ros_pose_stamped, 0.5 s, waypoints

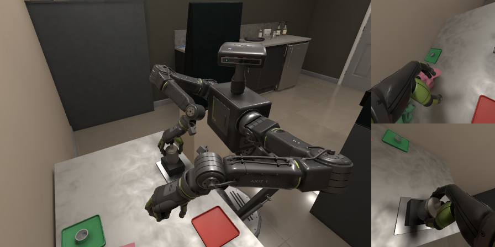R 361 53 932, 0 0 -100, 95 -32 0, 52, tips 15 12 124, 24 79 126, 6 79 125, -10 41 57, -22 41 52. L 468 387 999, 0 -1 -100, -89 45 0, 56, tips 15 -11 124, 24 -82 126, 6 -82 125, -10 -40 66, -21 -39 60. Base. Camera 542 741 1523, -29 -80 -53, -94 34 -1
right_pose: {position: {x: 0.3614, y: 0.0529, z: 0.9324}, orientation: {x: 0.812, y: 0.584, z: -0.002, w: 0.001}}
right_gripper: {position: 0.0521}
right_thumb: {thumb_x: 0.0146, thumb_y: 0.0122, thumb_z: 0.1244}
right_index: {index_x: 0.0243, index_y: 0.0794, index_z: 0.1256}
right_middle: {middle_x: 0.0056, middle_y: 0.0793, middle_z: 0.1251}
right_ring: {ring_x: -0.0096, ring_y: 0.0413, ring_z: 0.0573}
right_little: {little_x: -0.0216, little_y: 0.0409, little_z: 0.0521}
left_pose: {position: {x: 0.4675, y: 0.3871, z: 0.9994}, orientation: {x: 0.523, y: -0.852, z: 0.002, w: 0.002}}
left_gripper: {position: 0.0559}
left_thumb: {thumb_x: 0.0150, thumb_y: -0.0113, thumb_z: 0.1243}
left_index: {index_x: 0.0236, index_y: -0.0823, index_z: 0.1256}
left_middle: {middle_x: 0.0059, middle_y: -0.0822, middle_z: 0.1254}
left_ring: {ring_x: -0.0099, ring_y: -0.0401, ring_z: 0.0665}
left_little: {little_x: -0.0213, little_y: -0.0390, little_z: 0.0597}
base: {forward: 0.0000, left: 0.0000, turn_left: 0.000}

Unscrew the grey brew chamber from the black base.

right_pose: {position: {x: 0.3628, y: 0.0519, z: 0.9318}, orientation: {x: 0.414, y: 0.910, z: -0.003, w: -0.001}}
right_gripper: {position: 0.0374}
right_thumb: {thumb_x: 0.0147, thumb_y: 0.0249, thumb_z: 0.1229}
right_index: {index_x: 0.0235, index_y: 0.0725, index_z: 0.1248}
right_middle: {middle_x: 0.0066, middle_y: 0.0742, middle_z: 0.1241}
right_ring: {ring_x: -0.0106, ring_y: 0.0427, ring_z: 0.0556}
right_little: {little_x: -0.0214, little_y: 0.0412, little_z: 0.0514}
left_pose: {position: {x: 0.4676, y: 0.3871, z: 0.9993}, orientation: {x: 0.523, y: -0.852, z: 0.002, w: 0.002}}
left_gripper: {position: 0.0562}
left_thumb: {thumb_x: 0.0152, thumb_y: -0.0114, thumb_z: 0.1244}
left_index: {index_x: 0.0236, index_y: -0.0825, index_z: 0.1256}
left_middle: {middle_x: 0.0058, middle_y: -0.0824, middle_z: 0.1254}
left_ring: {ring_x: -0.0099, ring_y: -0.0401, ring_z: 0.0668}
left_little: {little_x: -0.0214, little_y: -0.0387, little_z: 0.0593}
base: {forward: 0.0000, left: -0.0001, turn_left: 0.000}
